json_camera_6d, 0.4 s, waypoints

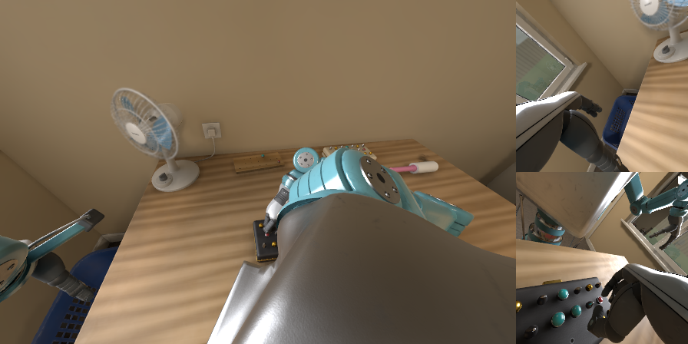R 57 168 532, -4 77 64, -75 40 -53, 10, tips 18 29 106, 17 65 108, 6 43 74. L -335 184 299, 0 75 67, 93 25 -28, 96, tips 15 12 123, 21 -106 124, 4 -106 125. Base. Head -68 42. Camera 562, 0 -75 -67
{"right": {"position": [0.057, 0.168, 0.532], "rotation": [0.664, 0.497, -0.558, -0.746, 0.401, -0.531], "gripper": 0.010, "thumb": [0.018, 0.029, 0.106], "index": [0.017, 0.065, 0.108], "middle": [0.006, 0.043, 0.074]}, "left": {"position": [-0.335, 0.184, 0.299], "rotation": [0.377, -0.617, 0.690, 0.926, 0.250, -0.283], "gripper": 0.096, "thumb": [0.015, 0.012, 0.123], "index": [0.021, -0.106, 0.124], "middle": [0.004, -0.106, 0.125]}, "base": [0.000, 0.000, 0.000], "head": [-1.182, 0.730]}

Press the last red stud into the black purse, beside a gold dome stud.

{"right": {"position": [0.072, 0.076, 0.608], "rotation": [0.282, 0.640, -0.715, -0.958, 0.142, -0.250], "gripper": 0.010, "thumb": [0.017, 0.029, 0.107], "index": [0.017, 0.065, 0.107], "middle": [0.006, 0.044, 0.073]}, "left": {"position": [-0.335, 0.185, 0.299], "rotation": [0.378, -0.617, 0.691, 0.926, 0.248, -0.285], "gripper": 0.096, "thumb": [0.015, 0.012, 0.123], "index": [0.021, -0.106, 0.124], "middle": [0.004, -0.106, 0.125]}, "base": [0.000, 0.000, 0.000], "head": [-1.180, 0.731]}
